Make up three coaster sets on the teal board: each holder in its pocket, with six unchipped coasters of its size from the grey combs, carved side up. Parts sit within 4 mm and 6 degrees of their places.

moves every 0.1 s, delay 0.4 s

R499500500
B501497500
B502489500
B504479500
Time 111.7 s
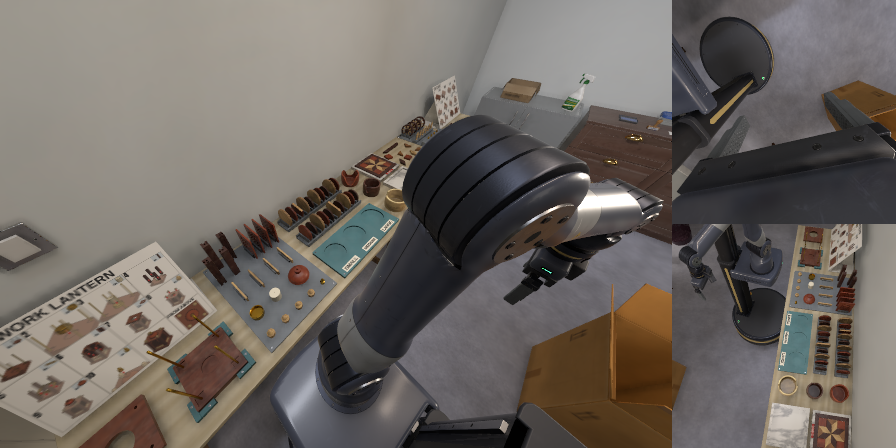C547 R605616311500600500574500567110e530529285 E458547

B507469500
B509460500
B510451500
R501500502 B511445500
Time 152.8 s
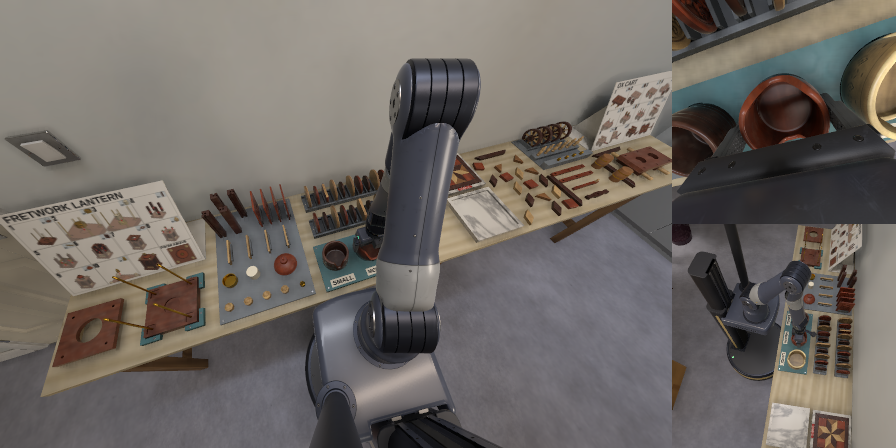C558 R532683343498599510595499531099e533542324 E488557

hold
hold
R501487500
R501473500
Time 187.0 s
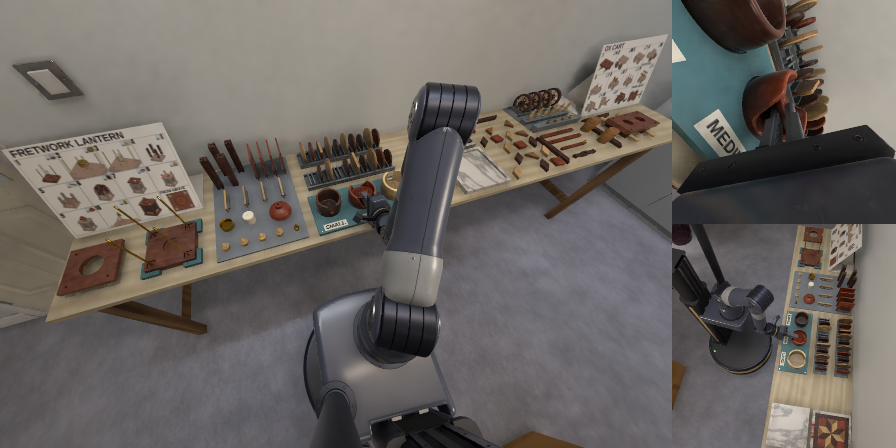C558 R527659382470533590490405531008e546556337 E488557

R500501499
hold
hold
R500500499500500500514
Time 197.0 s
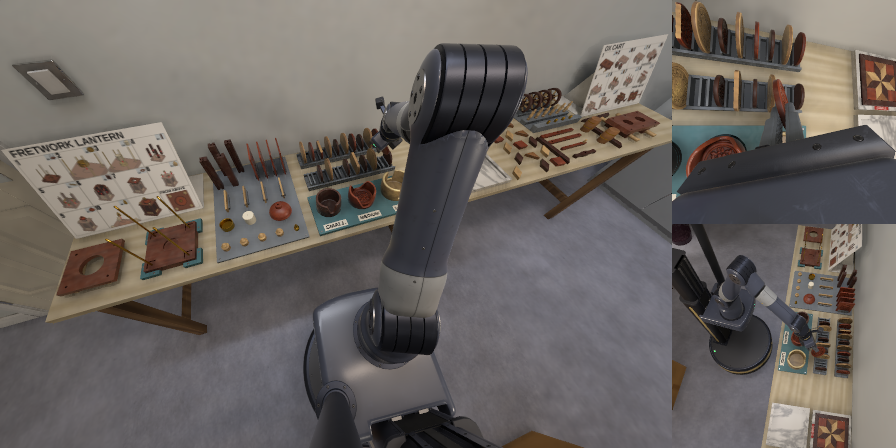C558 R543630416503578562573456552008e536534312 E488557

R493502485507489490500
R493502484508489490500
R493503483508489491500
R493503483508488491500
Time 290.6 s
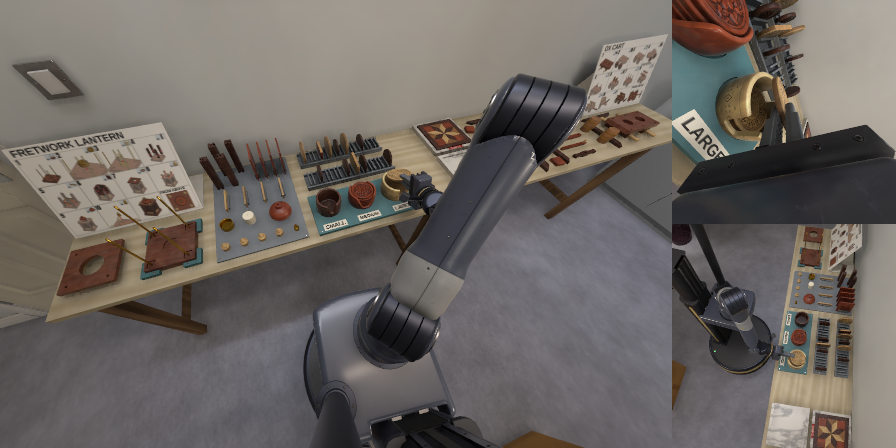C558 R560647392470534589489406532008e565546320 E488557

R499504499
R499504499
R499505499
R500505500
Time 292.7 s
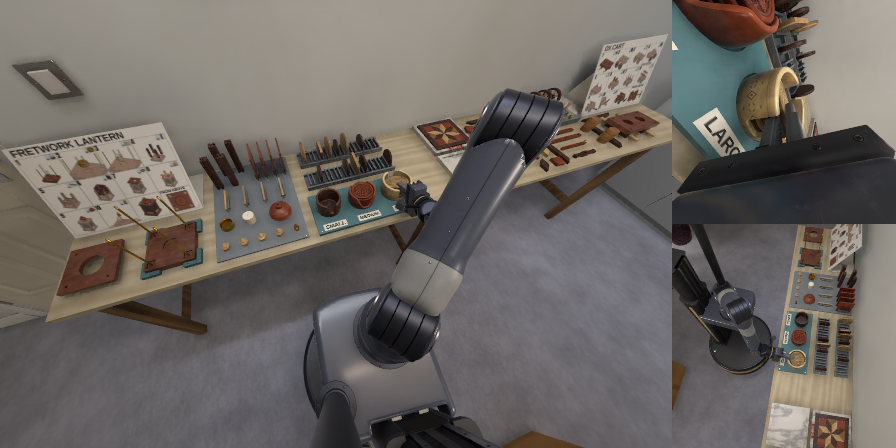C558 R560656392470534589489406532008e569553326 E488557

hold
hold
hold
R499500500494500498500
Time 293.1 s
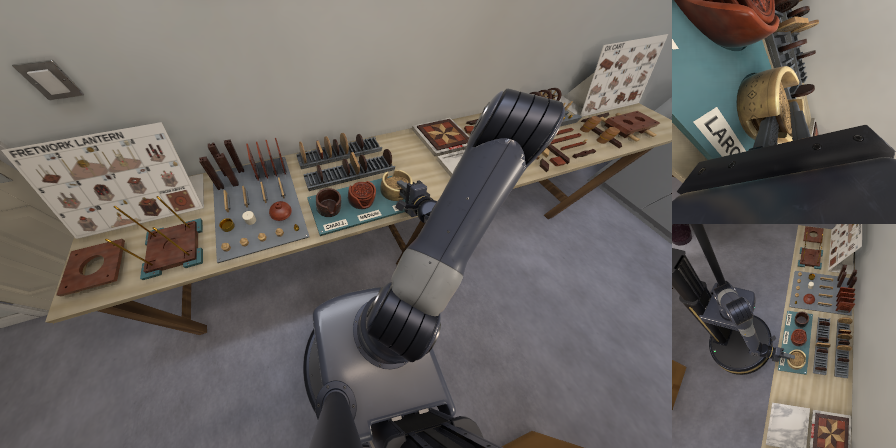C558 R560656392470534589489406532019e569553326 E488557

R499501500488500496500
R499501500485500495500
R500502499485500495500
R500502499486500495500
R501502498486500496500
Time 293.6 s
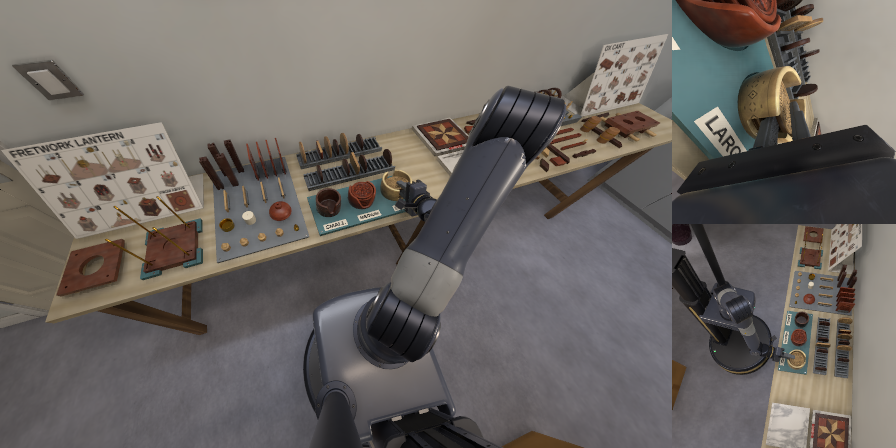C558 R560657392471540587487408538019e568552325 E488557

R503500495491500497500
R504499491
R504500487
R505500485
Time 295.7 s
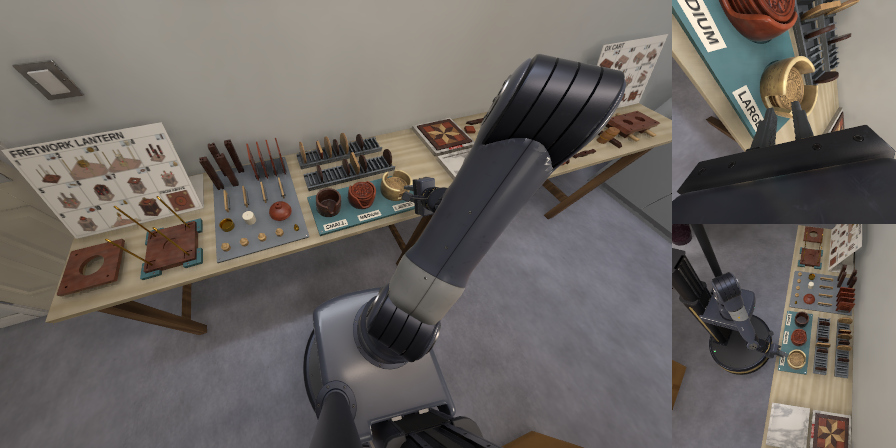C557 R564650380480565574483424562024e559536309 E488557

R475491530498513505500
R476491531498513507500
R476491531499513508500
R476491530499513509500
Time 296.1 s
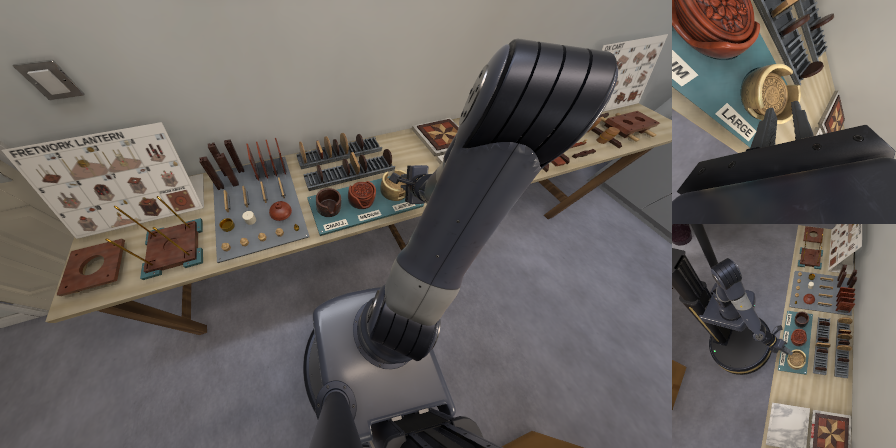C557 R559643387495566575500425566024e548531304 E488557

R478492528498513509500
R483493522499511508500
R487496516499508507500
R489496514499507506500
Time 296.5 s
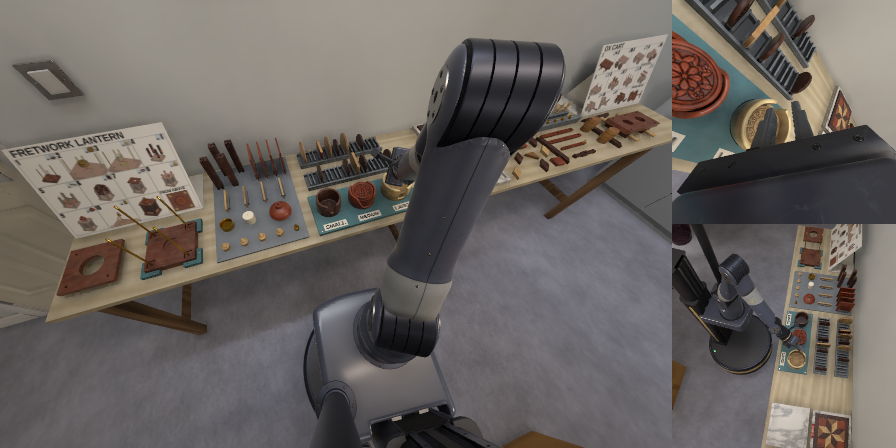C558 R547639402503568573525428565024e538532308 E488557

R487497517498508507500
R483499522497510510500
R480501525497510511500
R480501525497510511500
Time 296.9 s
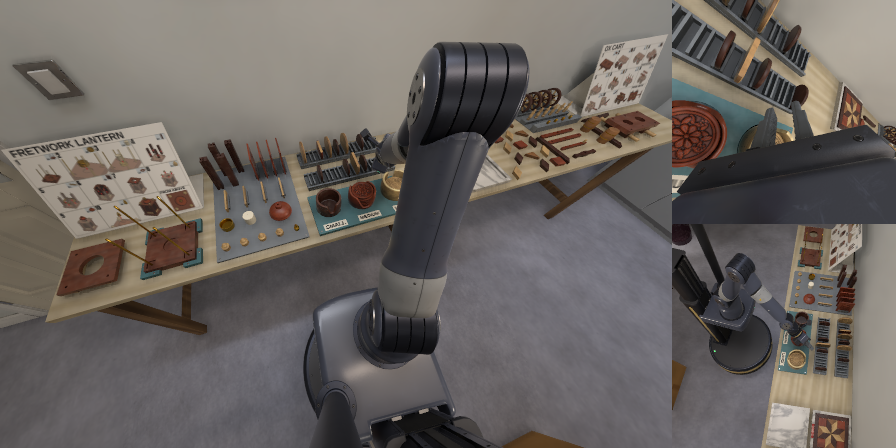C558 R541637410506570571540433563024e535533311 E488557

R481502524496511512500
R482502524496511512500
R481502523496510513500
R481502522496509513500
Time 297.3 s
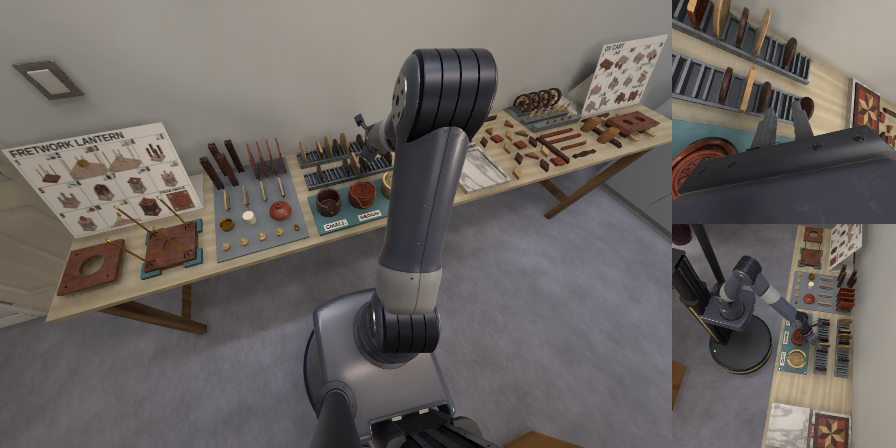C558 R532637421505574567560444557024e531538318 E488557

R482502522496509513500
R482502522496509513500
R484502521496508513500
R485503519496508513500
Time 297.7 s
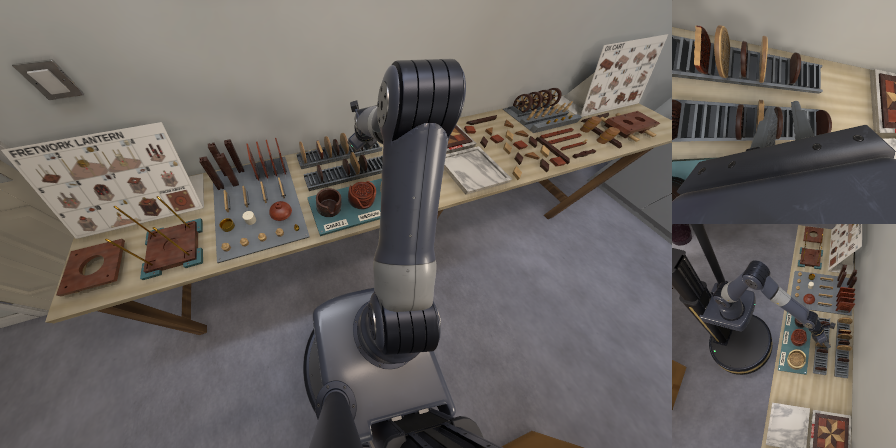C558 R524638432501579561578461550024e529544326 E488557

R488504517495508514500
R492506513494508513500
R495509510495507511500
R496511508497504507500
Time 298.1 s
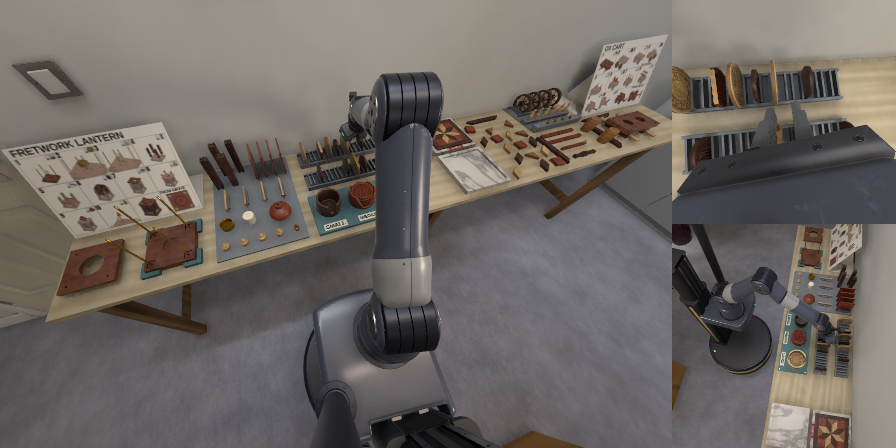C558 R516640441492583556590481540024e527551334 E488557

R498508505499502504500
R500504502
hold
R500499499
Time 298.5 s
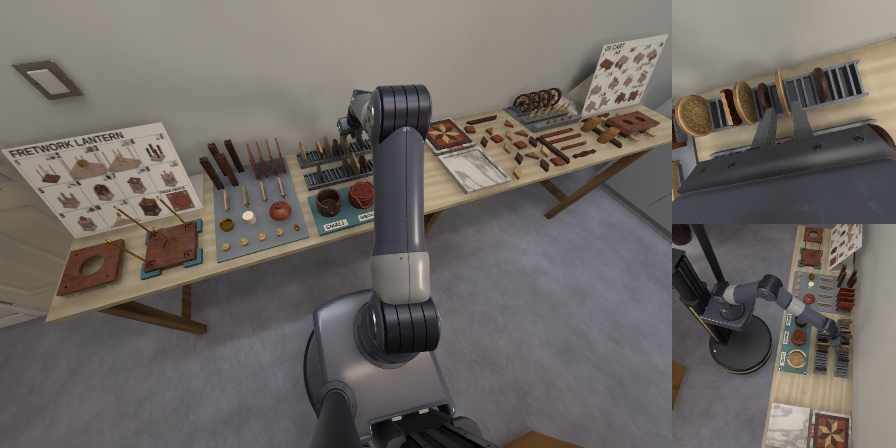C558 R513644446484585551595498532024e528558340 E488557

hold
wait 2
R501498498
hold
hold
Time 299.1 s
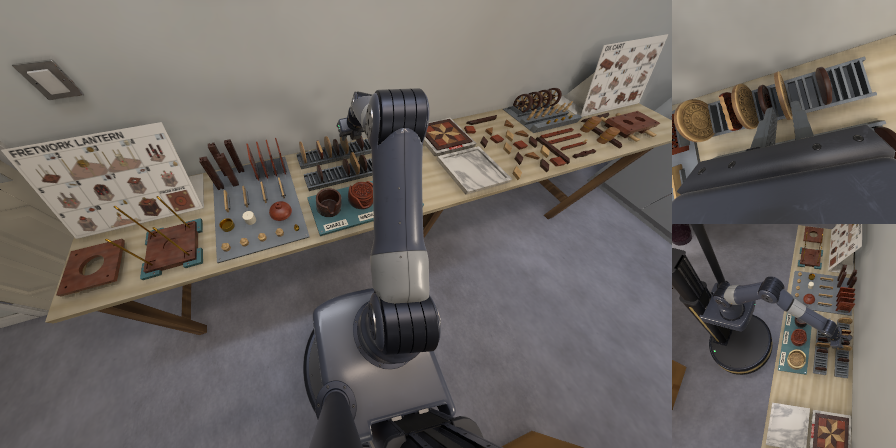C558 R513645447484585551595500531024e528559341 E488557

hold
R500502501
R499506503
R498509506
R498510507
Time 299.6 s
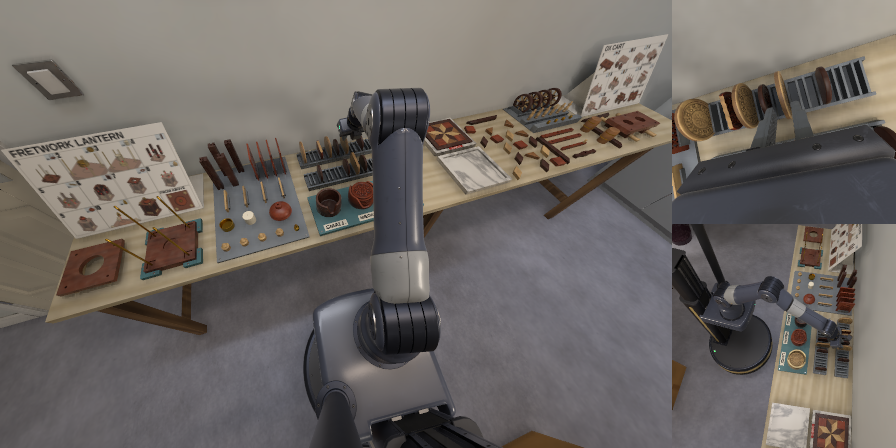C558 R513645447484585551595500531024e528559341 E488557

R498511507
R498511506
R498508505500500500500
R499505503
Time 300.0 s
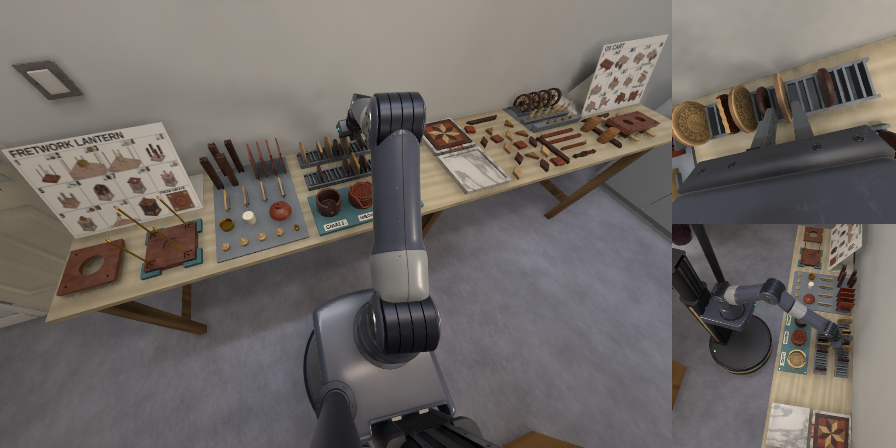C558 R513648449484585551595500531024e528561343 E488557

R499502501
hold
hold
hold
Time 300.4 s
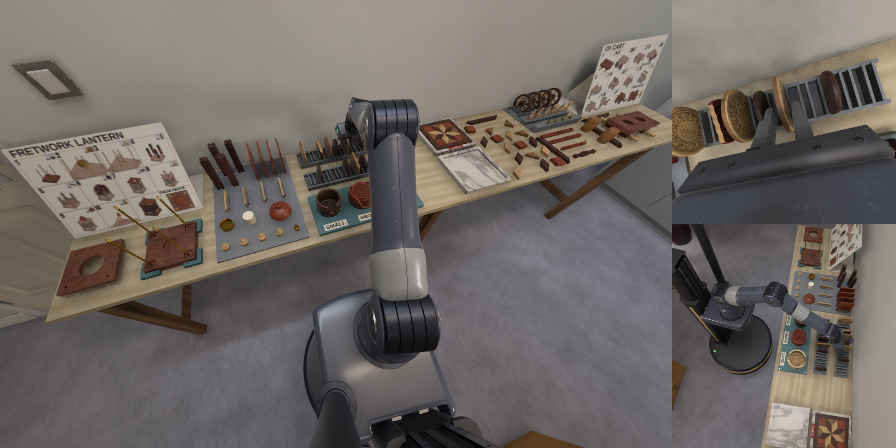C558 R512653452484585550595500531024e527567346 E488557

R501499499500500500476
hold
hold
hold
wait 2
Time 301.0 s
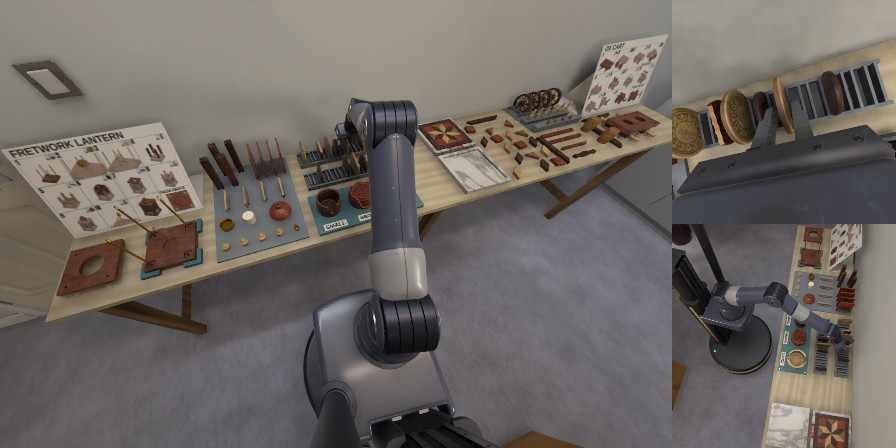C558 R511653452484585550595500531020e527567346 E488557

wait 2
R501483499
R501467498
R502457495
R502459493500499499500
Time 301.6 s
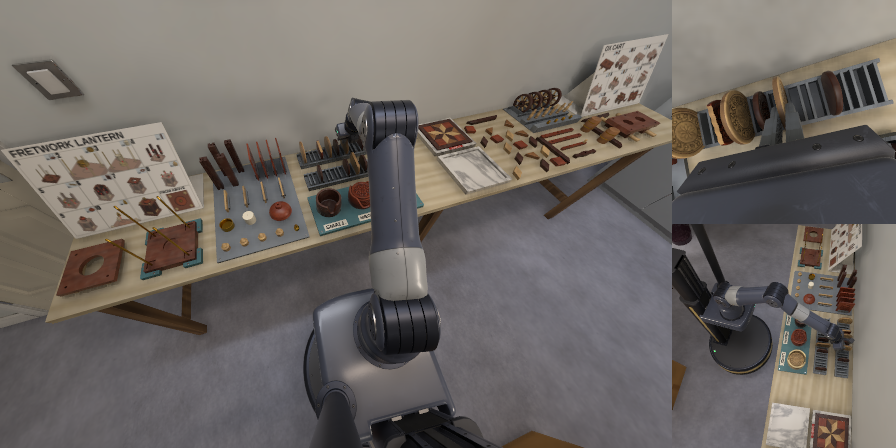C558 R512653452484585550595500531008e527567346 E488557

R503462491504497496500
R505469489507495492500
R507479486508493489500
R509488484508492487500
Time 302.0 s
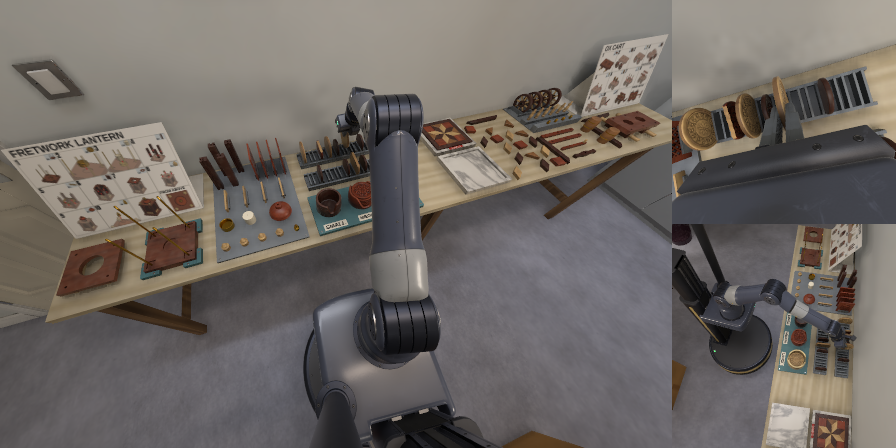C558 R512640451484585551595499532008e528559341 E488557

R512494482508492487500
R513497481508492487500
R514499481507492487500
R515499481506491487500
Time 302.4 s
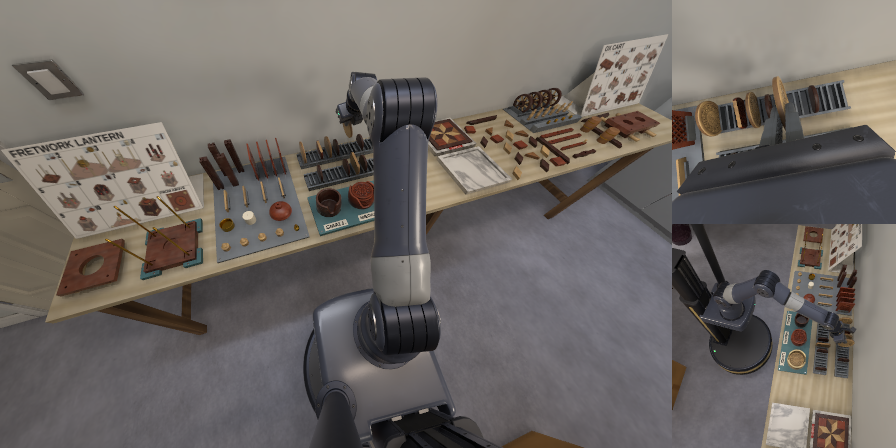C558 R514628446490581558591484539008e527549332 E488557

R516499480507490487500
R516499480507490488500
R515499480507491488500
R515499480506490488500
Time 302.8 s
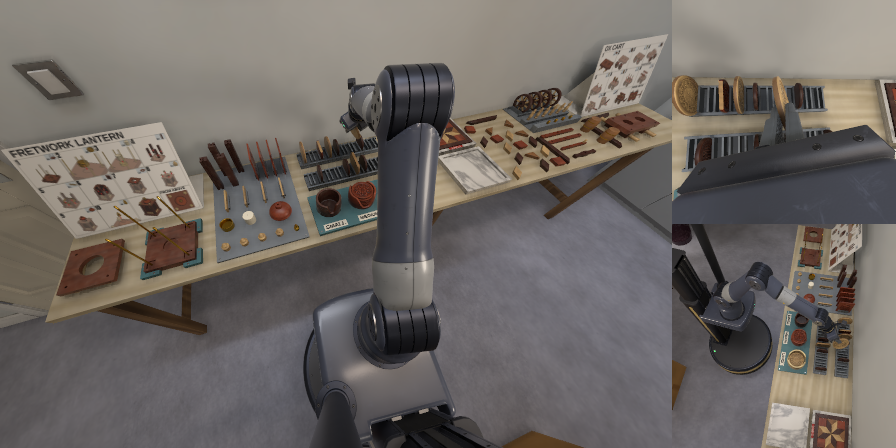C558 R520627438498575566580462547008e528542324 E488557

R516499480506490488500
R517500480506490489500
R513501483505492491500
R511501488504495493500
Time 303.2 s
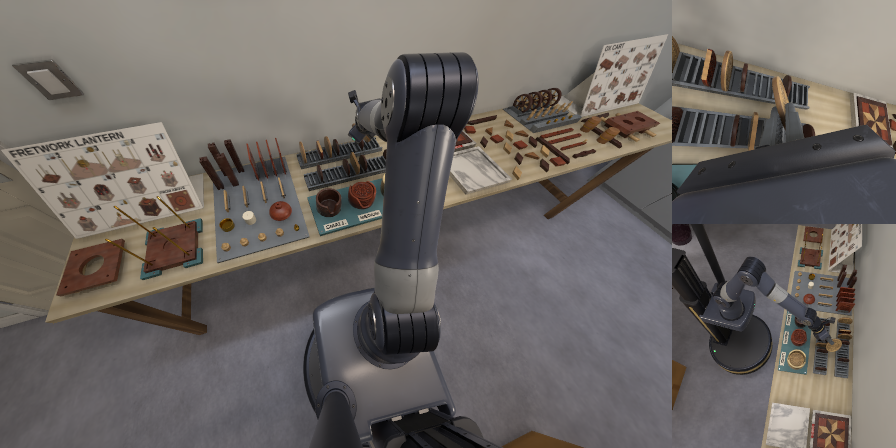C558 R526627430501568573563443552008e530537317 E488557

R509501490503495495500
R508501490503495495500
R511502487504494494500
R515504482505491492500
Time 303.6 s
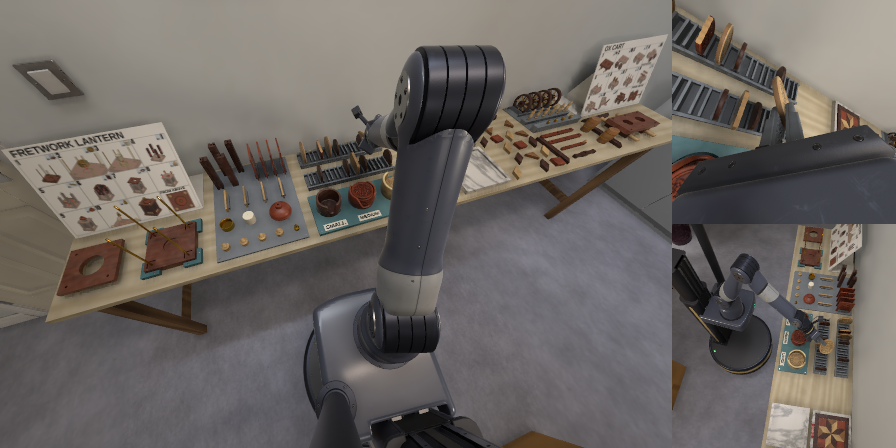C558 R532628423500562578548431555008e532535314 E488557

R519504478506489490500
R522504475507488490500
R523505473507488490500
R524506471507488490500
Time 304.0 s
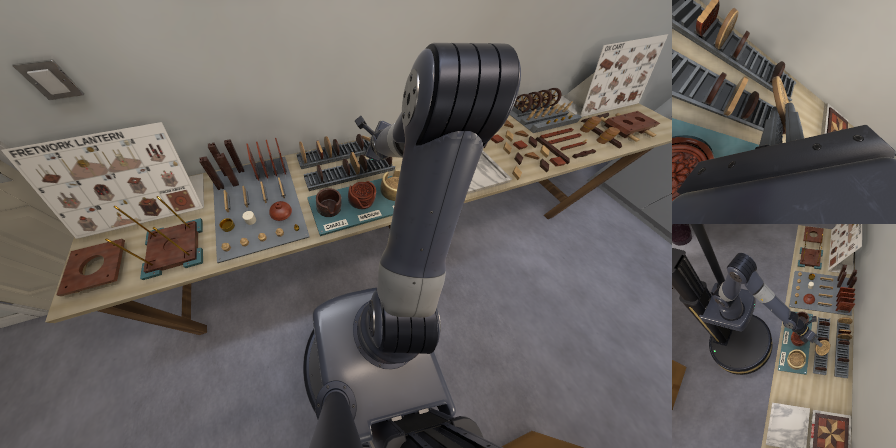C558 R537629417499557582535423554008e536533311 E488557

R525507471508488491500
R526509471509488493500
R524515475509487494500
R520522482509486496500
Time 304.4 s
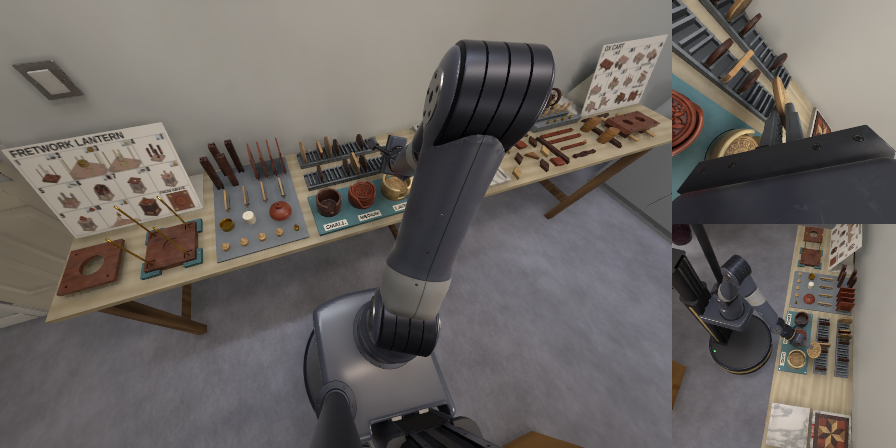C558 R545631408493551586515415551008e540532309 E488557

R515525489507488498500
R510522493505492500500
R506515496503496500500
hold
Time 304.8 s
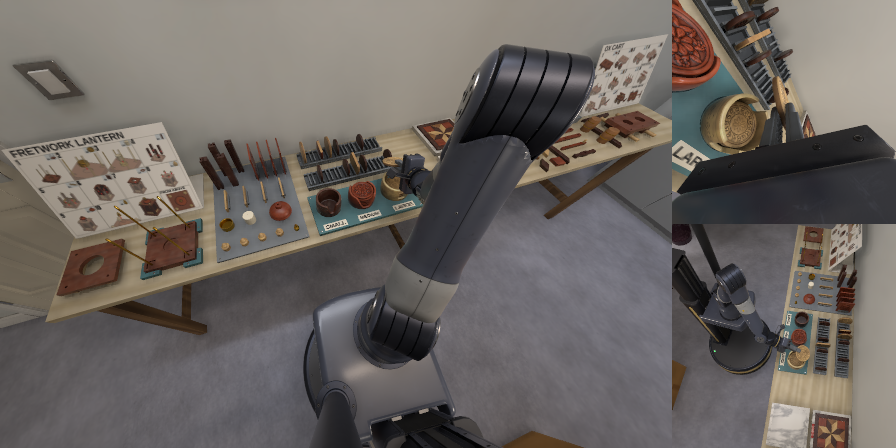C557 R556636395479540589494408539008e556538313 E488557

R500501499
hold
hold
hold
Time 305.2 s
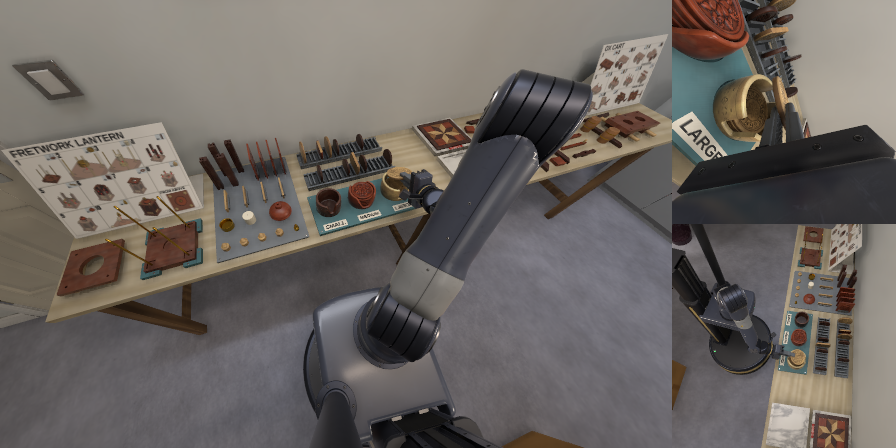C558 R560645392470534589489406532008e564544318 E488557

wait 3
R499501501
R499503501
R500505500
R500505499
R500505499
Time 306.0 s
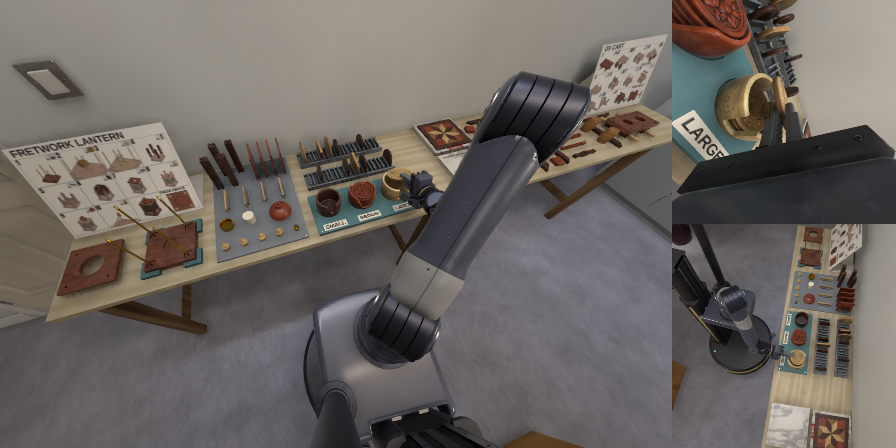C558 R560645392470534589489406532008e564544319 E488557

R500504499
R500504500
R500504500
R500504499
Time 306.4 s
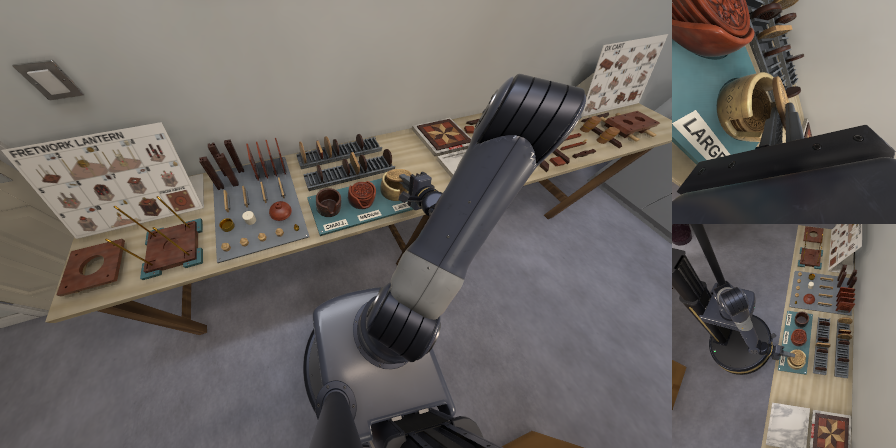C558 R560647392470534589489406532008e565546320 E488557

R500505499
R500505499
R500504500
R500504500
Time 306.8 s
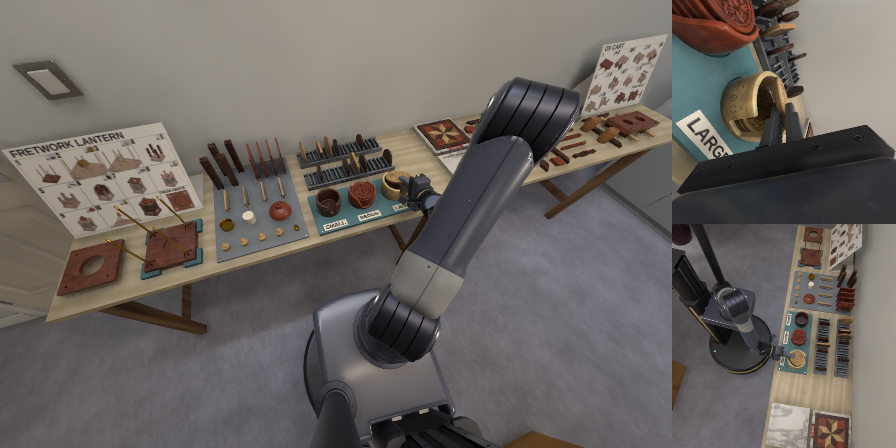C558 R560649392470534589489406532008e566547321 E488557

R500505499
R500504499
R500503499
R500503500
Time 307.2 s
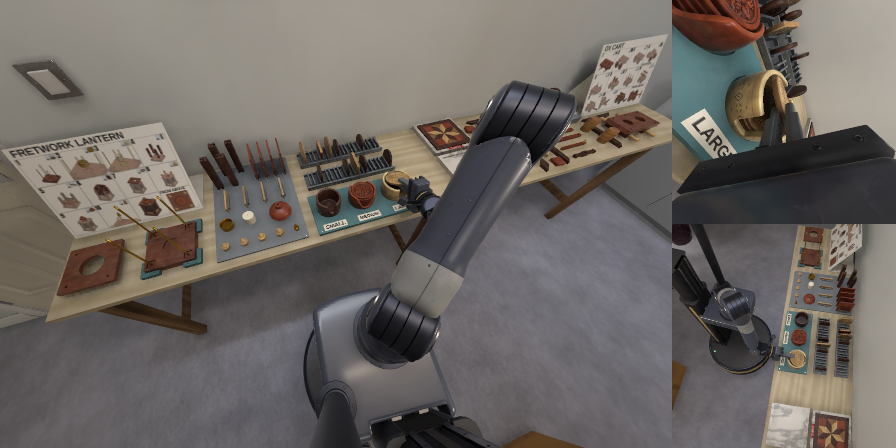C558 R560651392470534589489406532008e567550323 E488557

R500502500
hold
R499500499
hold
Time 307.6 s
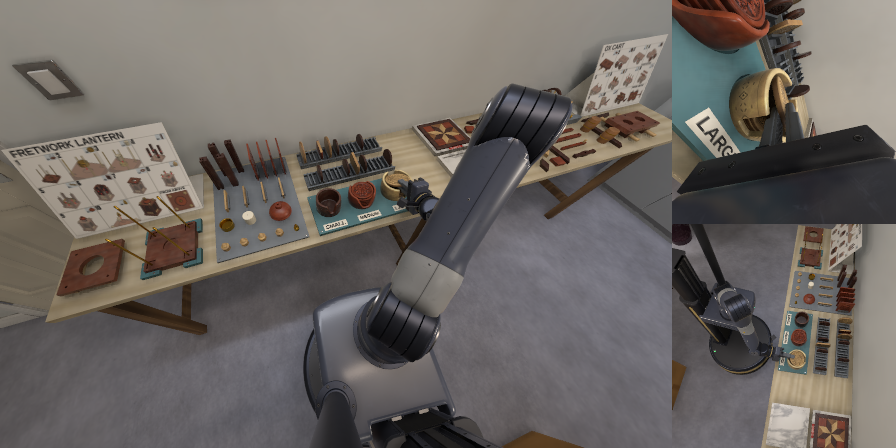C558 R560653392470534589489406532008e568551324 E488557

hold
R500500499500500500515
R500500499500500500511
hold
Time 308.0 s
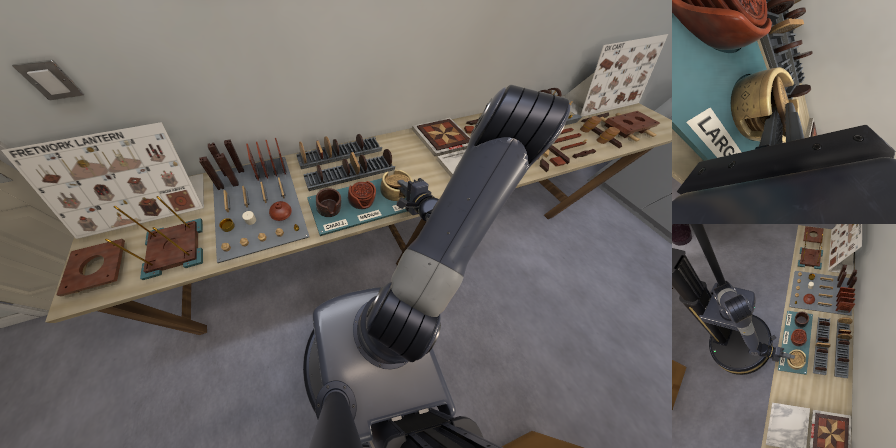C558 R560654392470534589489406532008e568551325 E488557

R500499500
hold
hold
R500501500494500498500
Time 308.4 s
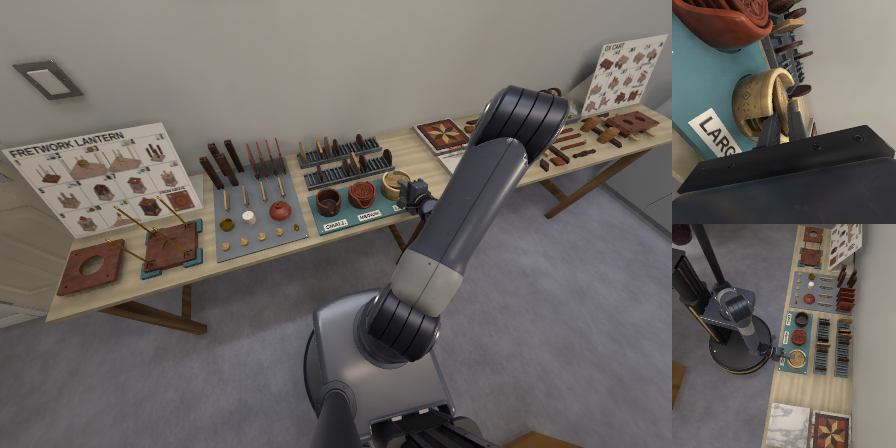C558 R560654392470534589489406532018e568551325 E488557

R500502500488500496500
R499501499485500495500
R500501499485500495500
R500501499485500495500
R500501498487500495500
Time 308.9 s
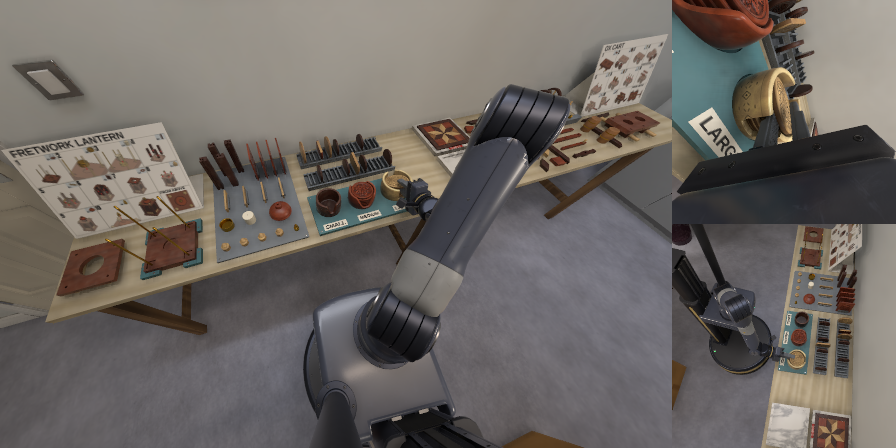C558 R560654392471540587488408538019e565548323 E488557

R502500495492500497500
R504500491
R505500487
R504499485
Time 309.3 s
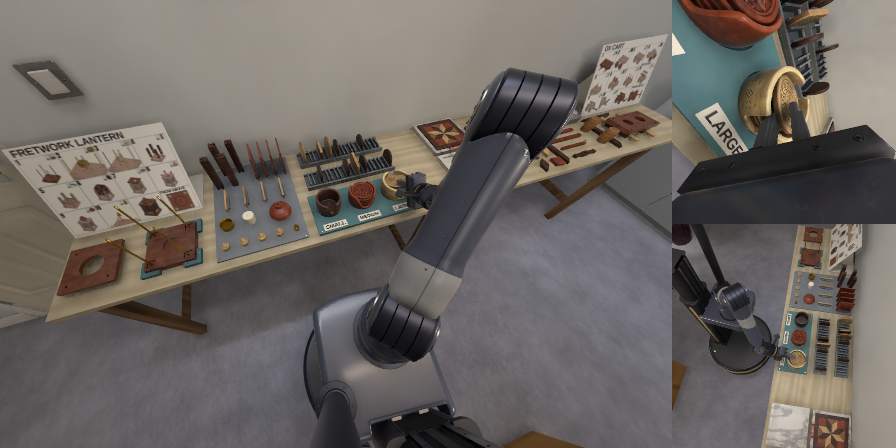C558 R560655392475560576481420557019e559542318 E488557

R505499483
R506499483
R505498485
R503497488
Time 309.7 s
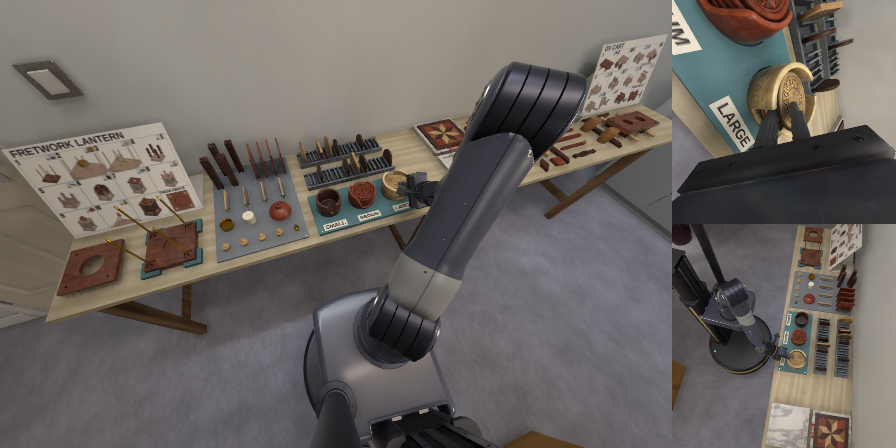C558 R562655388476564573480423561019e559540315 E488557

R502498493
hold
hold
R500490500499502500505
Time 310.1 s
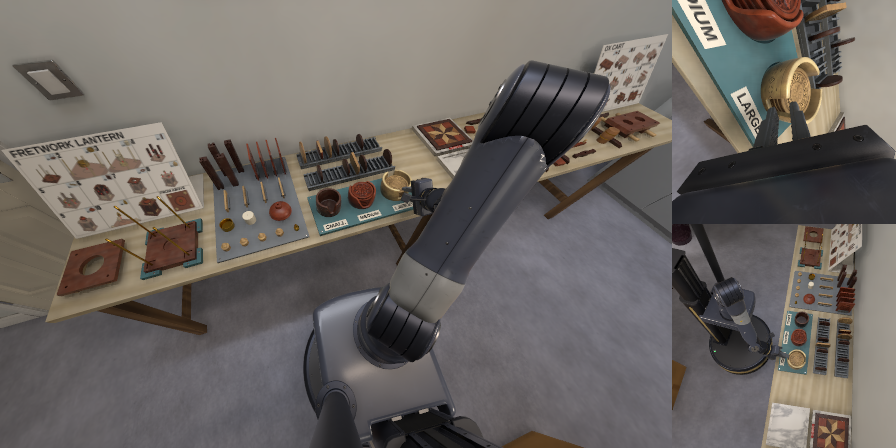C558 R564655381476564573480423561019e561539311 E488557

R500481499499505500500
R499479500499510501500
R496482502499514502500
R488485510498515503500
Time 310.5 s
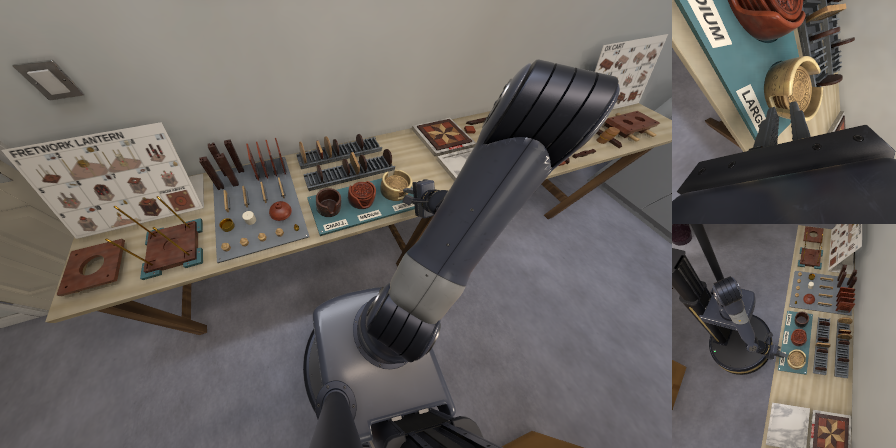C558 R564654380476564573480423561019e561538311 E488557

R479487518498514504500
R472489523498512504500
R470491525498511505500
R469491527499511507500
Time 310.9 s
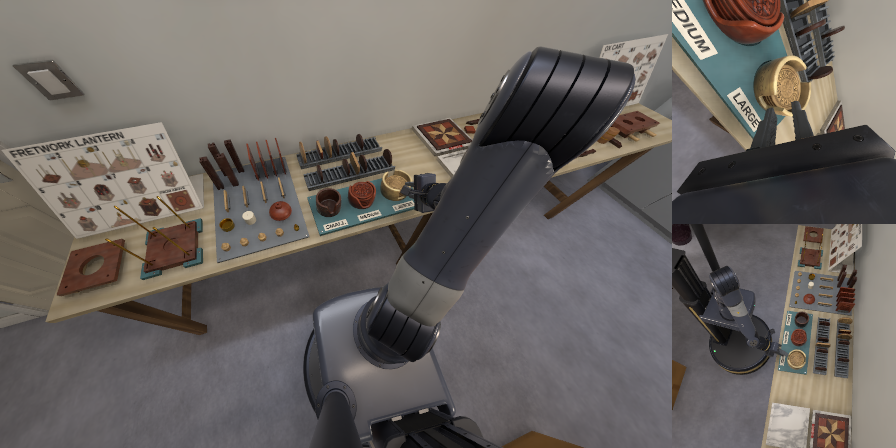C557 R563646381487565575492424565024e551532304 E488557

R469491527499511508500
R469491527498512508500
R469491526498512509500
R470492525498512510500
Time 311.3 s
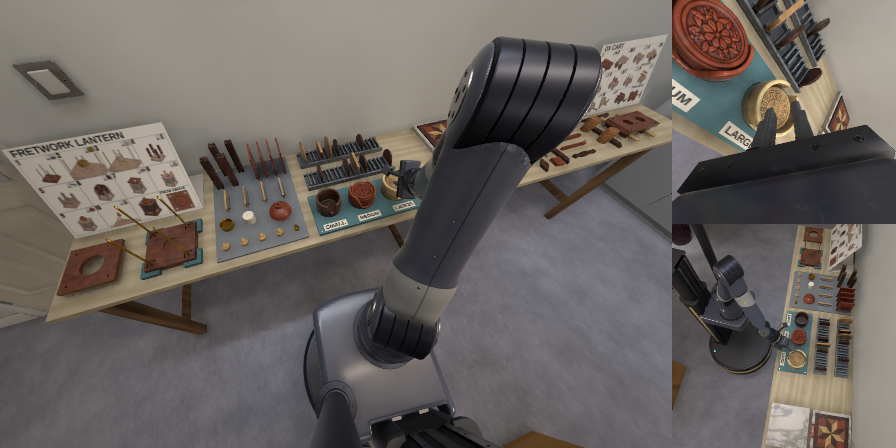C558 R551641391496567574510426567024e541531305 E488557

R471493525498512511500
R471496525497512511500
R471499523496512511500
R471502523496511512500
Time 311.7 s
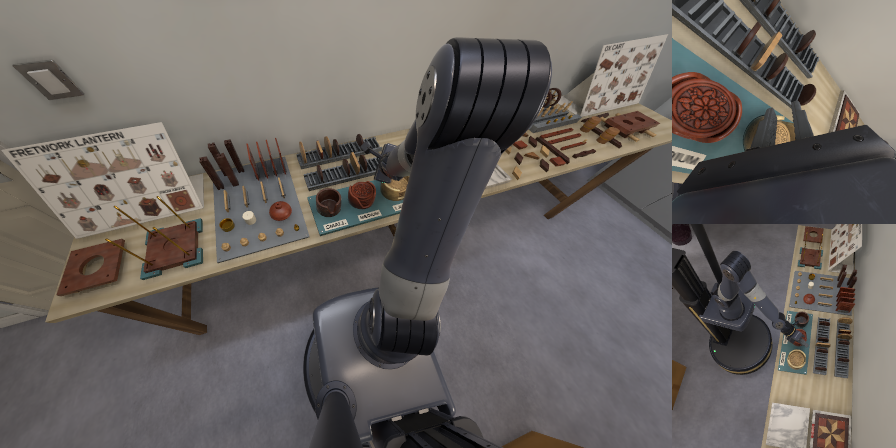C558 R537638403500569573532431565024e534532308 E488557

R473503523496510512500
R474503523496510512500
R474502522496510512500
R474502521495510512500
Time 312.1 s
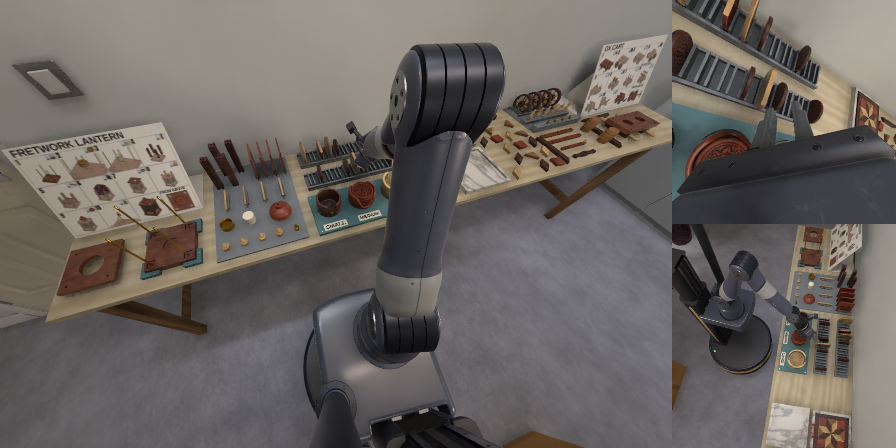C558 R524637414502573569555442560024e528535315 E488557

R474502521495510512500
R474502521495510513500
R476502520495509513500
R479502519495509513500
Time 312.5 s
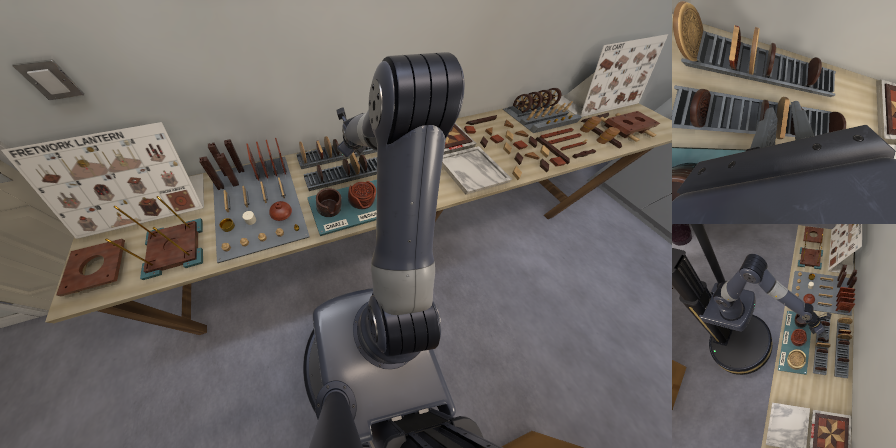C558 R513638424498577564573457554024e524541323 E488557

R482503516495509513500
R486506513494509513500
R491508510493508511500
R496510508495506508500
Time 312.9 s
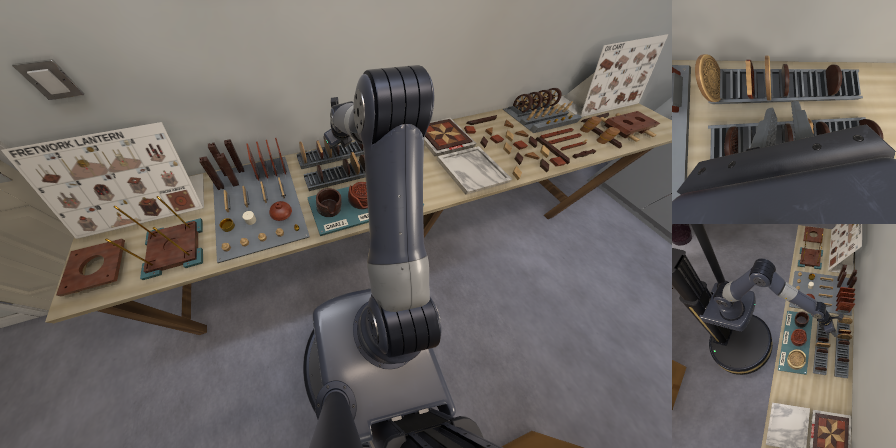C558 R502639434492581558586477545024e520548330 E488557

R498510507497504505500
R499506503
hold
hold
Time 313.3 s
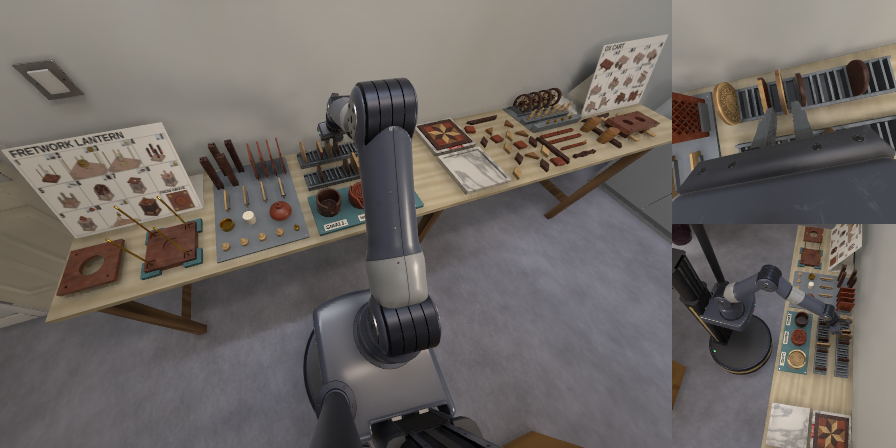C558 R496643440485585551594496534024e520555336 E488557

hold
hold
hold
R501498499
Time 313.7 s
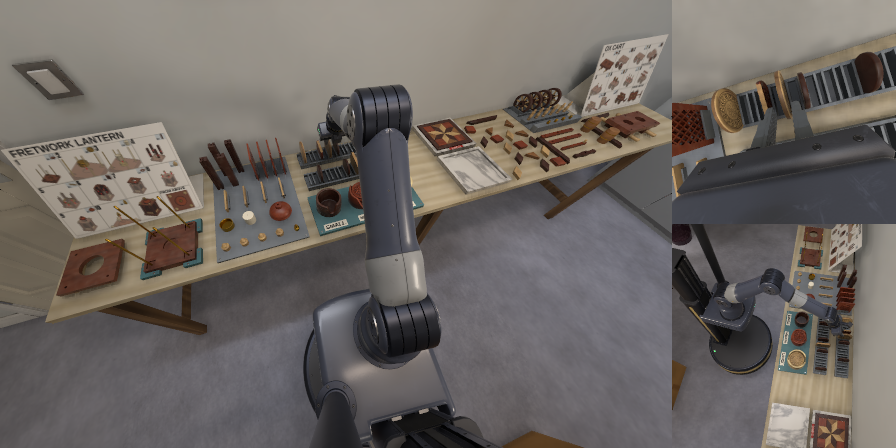C558 R496645441484585550595500532024e520556338 E488557

hold
R501499499
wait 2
R500502501
R500505504
R499509506
R498511506
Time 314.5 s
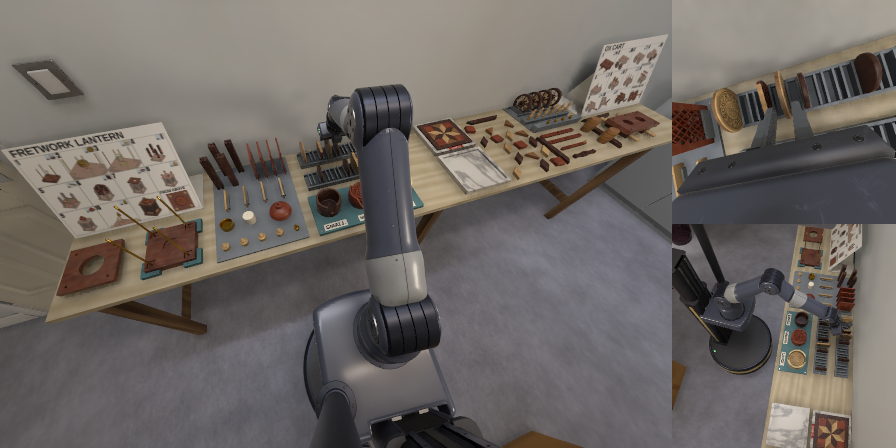C558 R496645441484585550595500532024e520556338 E488557

R498511506
R498510506
R499508505
R499505503
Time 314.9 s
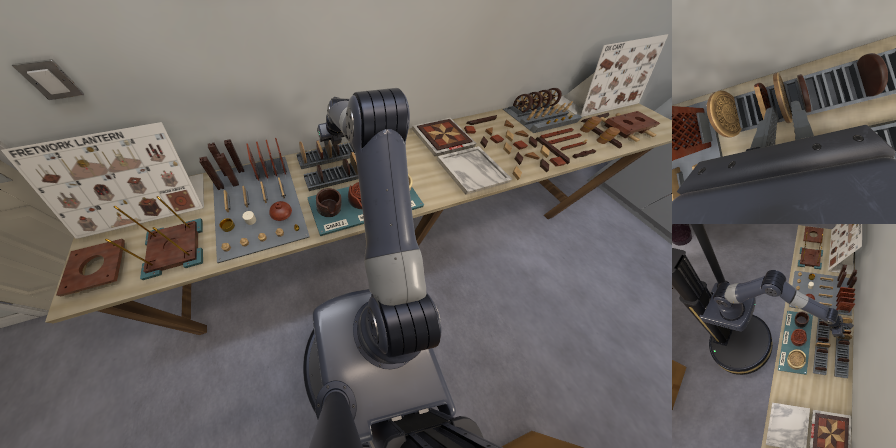C558 R495649444484585550595500532024e519560340 E488557

R500502501
hold
hold
R501499499500500500476
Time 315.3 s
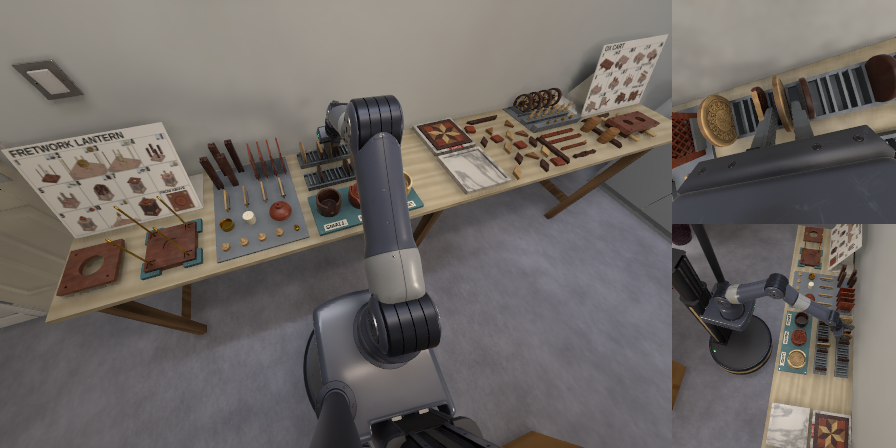C558 R494653446484585550595500532024e518564343 E488557

hold
hold
hold
hold
hold
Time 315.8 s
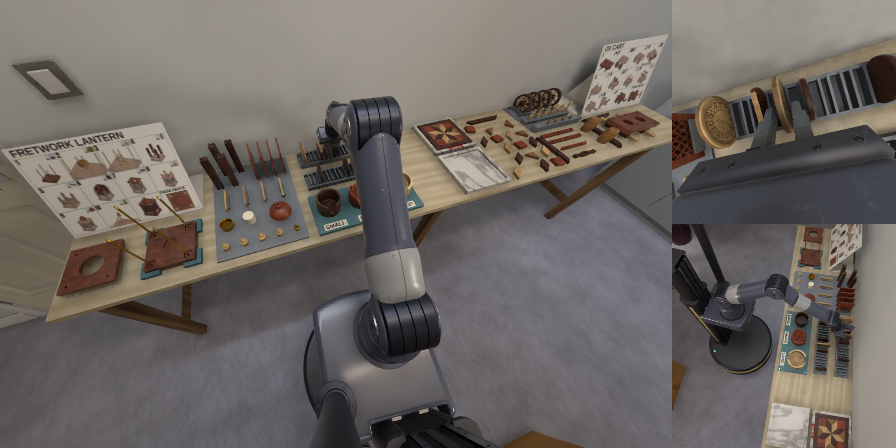C558 R494653446484585550595500532021e518564343 E488557

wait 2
R501487499
R501474499
R501463497
R502459494501500500500
R504459491504498498500
